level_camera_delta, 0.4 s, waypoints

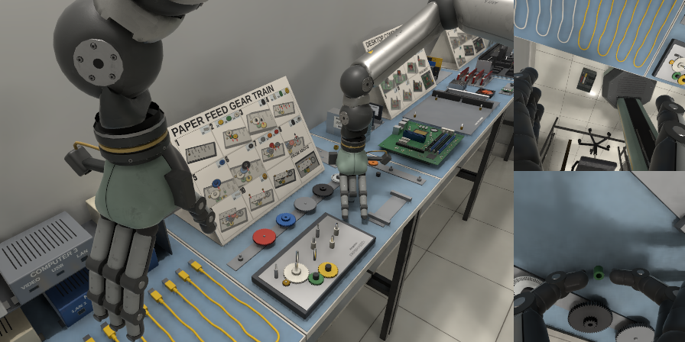R 215 618 802, 0 100 -4, -6 -4 -100, 21, tips 0 -21 129, 23 102 130, 0 18 131, -23 103 129. L -114 305 286, 0 100 0, 49 0 87, 126, tips 0 76 145, 23 -74 147, 0 -74 147, -23 -74 147. Base. Camera 1426, -3 55 84, 100 5 0

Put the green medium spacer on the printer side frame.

R500507500500500500499t500501500i500500500m500500500r500500500 B500500500
